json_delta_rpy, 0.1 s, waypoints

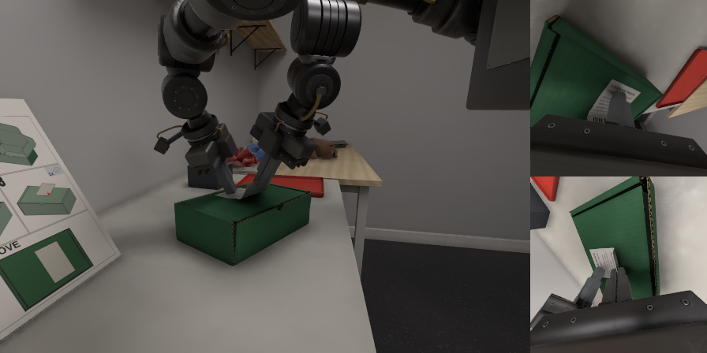R 499 -63 919, 46 -20 -86, -79 34 -50, 0. L 572 -79 895, -22 -42 -88, 6 -91 42, 0. Base. Camera 348 469 1052, 25 -94 -22, -96 -26 1

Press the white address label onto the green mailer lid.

{"right": {"position": {"x": -1.2, "y": 0.0, "z": -7.1}, "rotation": {"roll": 0.1, "pitch": 0.1, "yaw": 0.0}, "grip": 0.33}, "left": {"position": {"x": 0.4, "y": 0.2, "z": -6.9}, "rotation": {"roll": 0.0, "pitch": -0.1, "yaw": 0.0}}}
